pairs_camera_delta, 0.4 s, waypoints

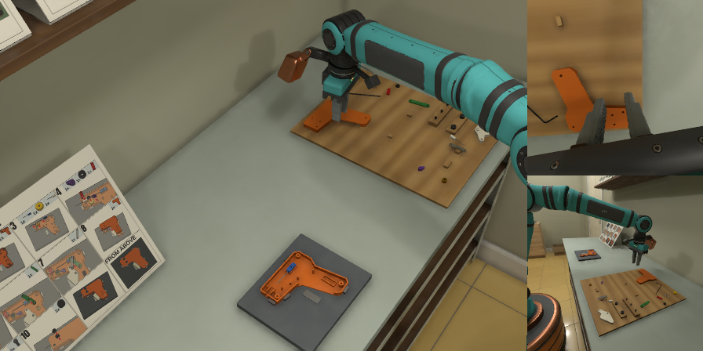R 186 -156 1474, 3 69 72, -50 64 -58, 25. Camera 1060, -4 -69 -73

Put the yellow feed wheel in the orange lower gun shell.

position x=+57 y=-130 z=+124 rotation rx=-0.2 ry=-1.7 rz=-2.0
